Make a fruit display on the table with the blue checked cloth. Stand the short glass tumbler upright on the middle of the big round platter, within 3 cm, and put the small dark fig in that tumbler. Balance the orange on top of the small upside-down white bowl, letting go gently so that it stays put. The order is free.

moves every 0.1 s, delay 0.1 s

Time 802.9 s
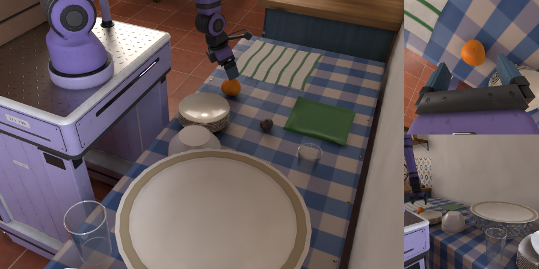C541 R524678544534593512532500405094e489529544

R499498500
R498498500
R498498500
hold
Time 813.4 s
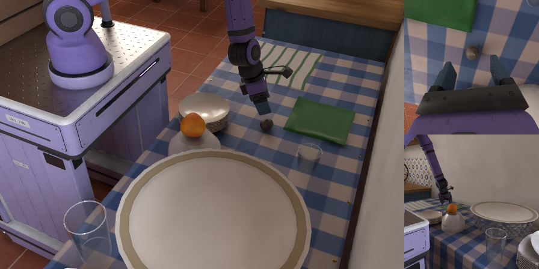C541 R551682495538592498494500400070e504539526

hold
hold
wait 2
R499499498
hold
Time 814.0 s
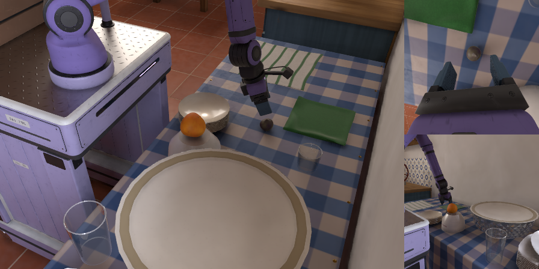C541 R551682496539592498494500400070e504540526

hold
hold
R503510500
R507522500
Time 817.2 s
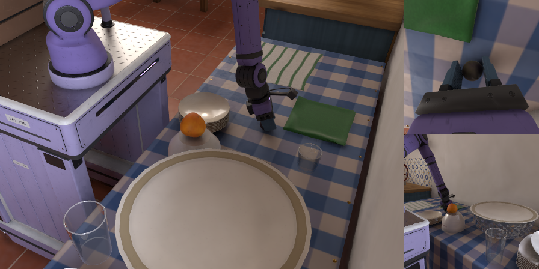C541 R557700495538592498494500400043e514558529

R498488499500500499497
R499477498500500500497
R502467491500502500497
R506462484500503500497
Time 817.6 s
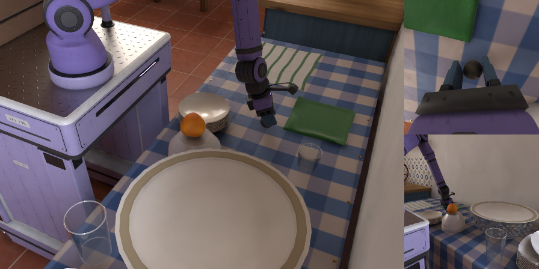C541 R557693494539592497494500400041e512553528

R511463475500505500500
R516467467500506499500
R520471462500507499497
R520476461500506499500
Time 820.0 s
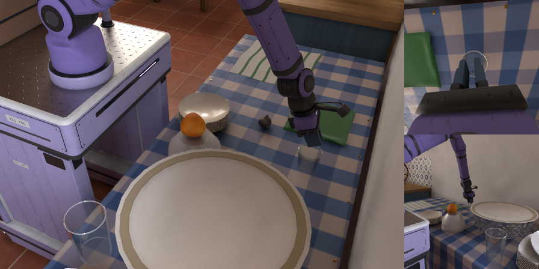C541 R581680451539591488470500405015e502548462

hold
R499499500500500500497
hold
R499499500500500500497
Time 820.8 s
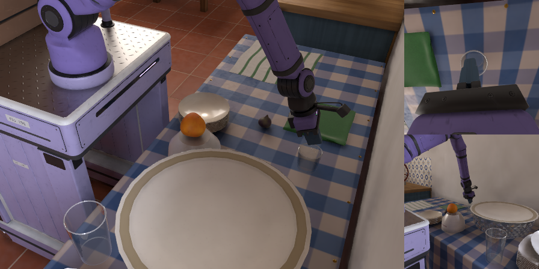C541 R580680451539591488470500405008e502548461

R480493531500496500540
R474492539500494501530
R470491545500492501500
R468491545500492501500
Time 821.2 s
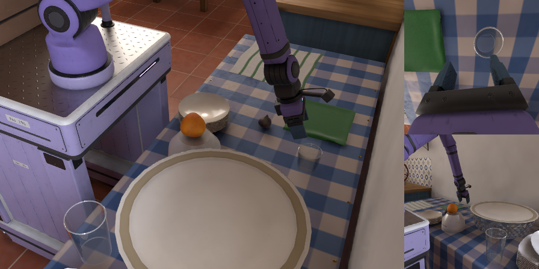C541 R571677465539592491477500403070e504541481

R468493547500491501500
R469499546500491501500
R472505545500492501500
R476509541500493501500
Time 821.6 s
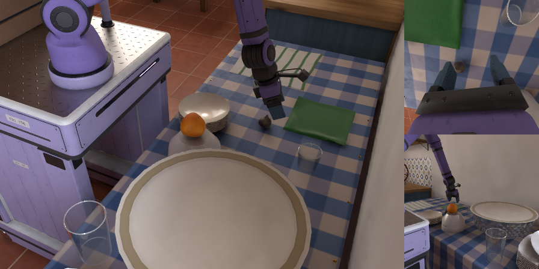C541 R558676485539592497490501400070e503535510

R482512532500496501500
R488513525
R493510514
hold
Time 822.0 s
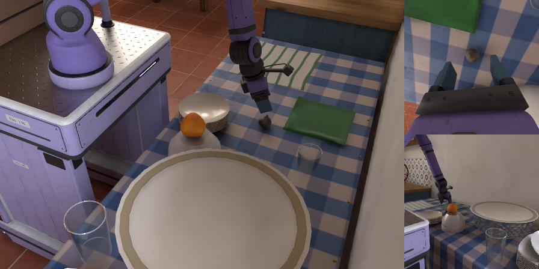C541 R551681498538592499495500400070e503539527

hold
hold
hold
R502507500
R505516500
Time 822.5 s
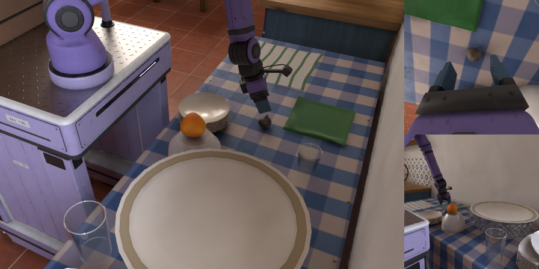C541 R551682498538592499495500400070e503540529

R507524499
R508527498
R507526499
R505523499
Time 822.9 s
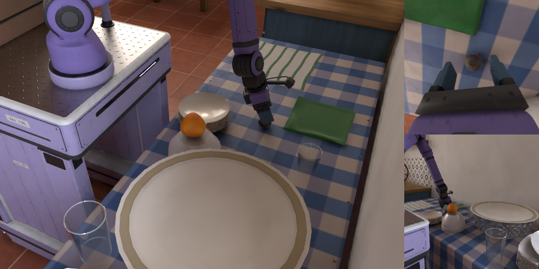C541 R554693498538593499495500400070e509550531

R504518500
R503512500
R502506500
hold
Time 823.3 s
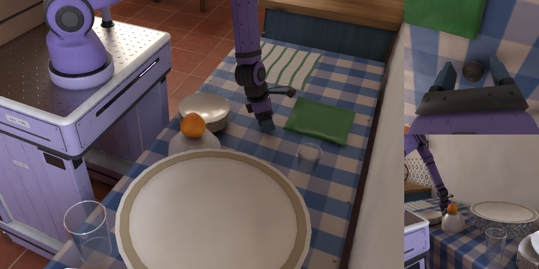C541 R557701498538592499495500400070e513558532

hold
R499498500500500500497
hold
R499499500500500500497
R499499500500500500497
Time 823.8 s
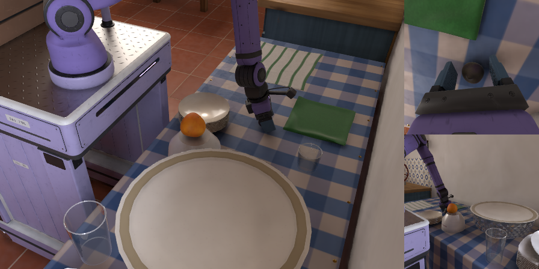C541 R557701498538592499495500400066e513559532

R499499500500500500497
R499499500500500500497
R499499500500500500497
R499499500500500500497
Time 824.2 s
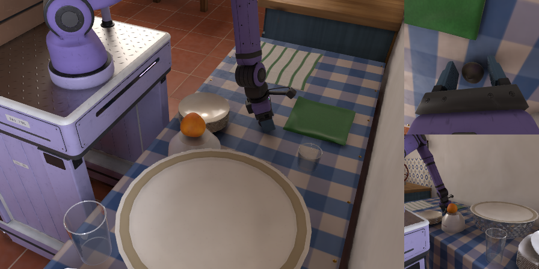C541 R557701498538593499495500400060e513559532

R499499501500500499497
R499499501500500499497
R499499500499500500497
R499499500500500500497
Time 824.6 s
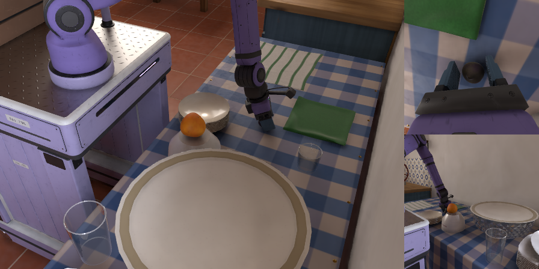C541 R556701498538592499495500400055e513559533

R499499500500500500497
R499499500500500500497
R500499500500500500497
R500499500500500500497
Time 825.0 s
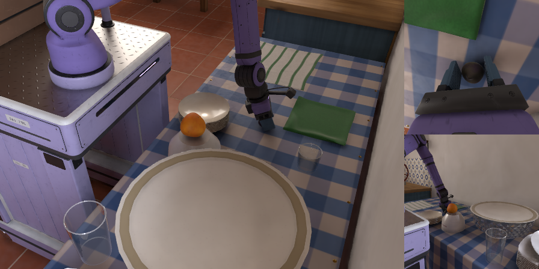C541 R556701498538592498495500400049e513559533

R499498500500500500497
R499498500500500500497
R499499500500500500497
R499499500500500500497
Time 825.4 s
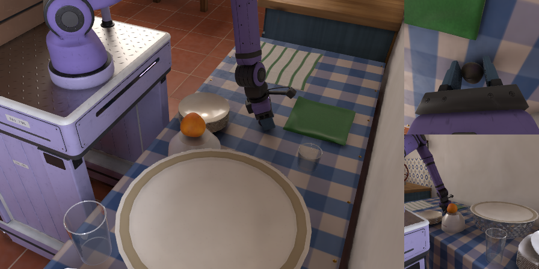C541 R557701498538592498495500400044e513559532

R499499500500500500497
R499499500500500500497
R499499501500500500497
R499498500500500500497
R499498500500499500497
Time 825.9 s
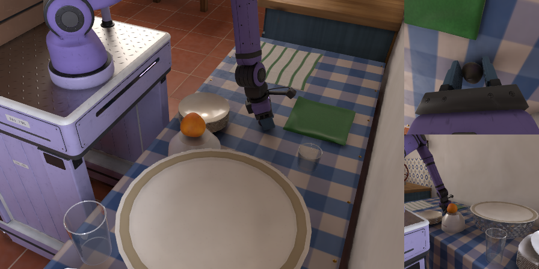C541 R556701498538593498495500400042e513559532

R499499500500500499497
R499499500500500499497
R499499500500500500497
R500499500500500500497
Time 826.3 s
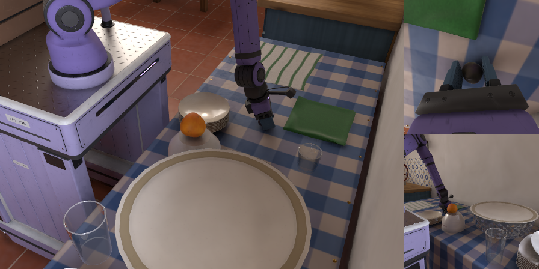C541 R556701498538592498496500400042e513559533

R500497501
R499487500500500500497
R499475498
R502466490500502500500
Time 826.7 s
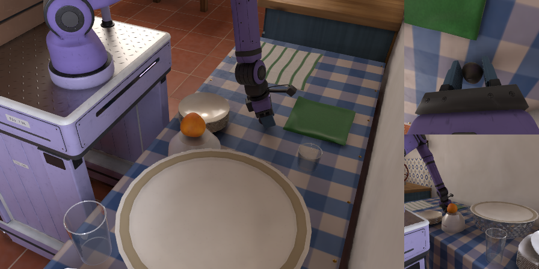C541 R557697497538592498496500400041e513557532

R507461482500503500500
R513462472500505499500
R517466466500507499500
R520471462500507500500
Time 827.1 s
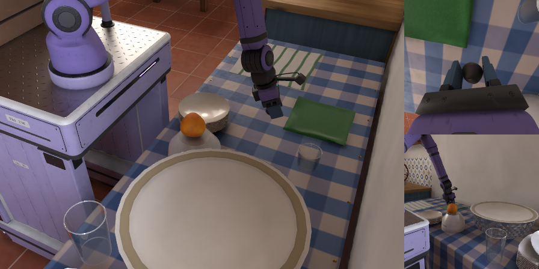C541 R561682488539592496490500401041e507543519

R521475459500507499500
R519482462500506499500
R518487466500505499500
R518491465500505499500e489505434
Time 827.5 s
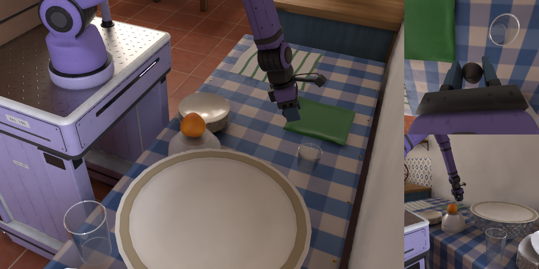C541 R570673472539592492480500402041e502535491

R520497462500506499500e493514442
R520504462500506499500e498521452
R517513468500504499500
R512519478500503499500
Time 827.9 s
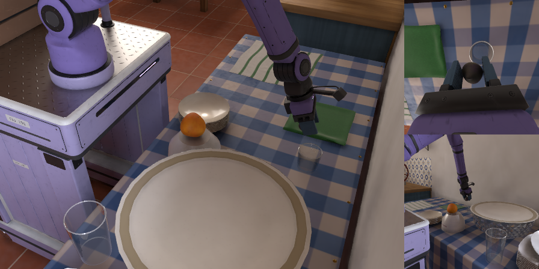C541 R579673455539591488471500404041e499541466

R506519489
R502515496
R500508499
hold
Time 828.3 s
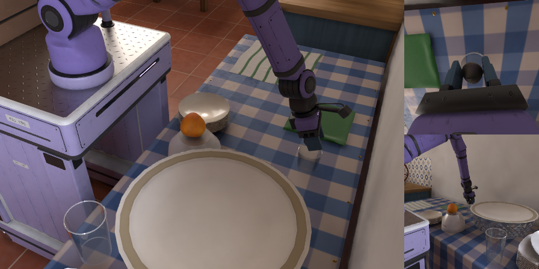C541 R581681450539591488470500405041e503549462

R499498501
R499498500
R499499500
R500503499
R500506499
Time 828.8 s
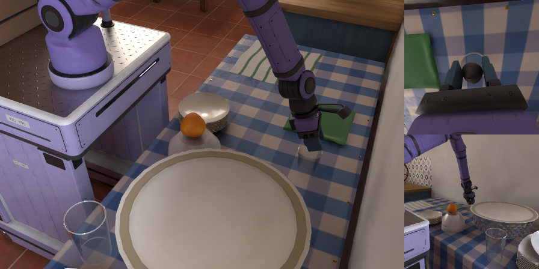C541 R581681450539591488470500405041e503549462

R500506499
R500504500
R499502500
R499501501500500500540
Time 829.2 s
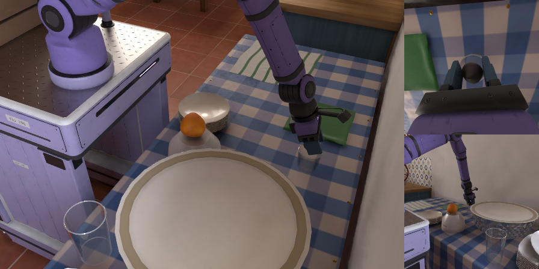C541 R582684450539591488470500405041e505551463

R499500501500500500540
R499499501500500500540
R499499500500500500521
hold
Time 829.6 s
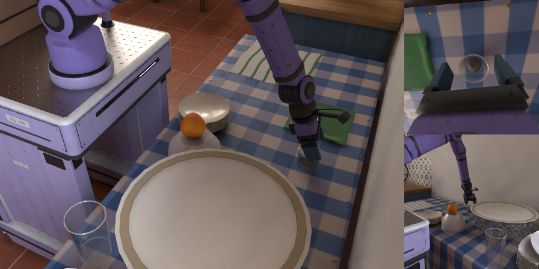C541 R582685450539591488470500405092e505552463

hold
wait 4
R500498501
hold
R499499501
